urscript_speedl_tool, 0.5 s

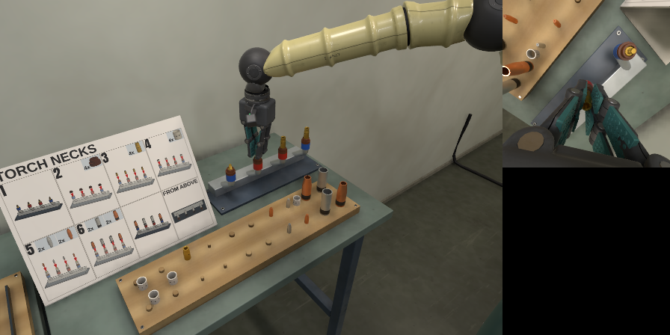R 8 518 815, 0 100 0, -87 0 49, 10. Camera 643, -1 58 81, 100 2 0

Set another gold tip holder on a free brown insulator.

speedl(in_tool([-0.002, 0.000, 0.000, 0.01, 0.00, 1.46]), a=5)
rq_move(202)
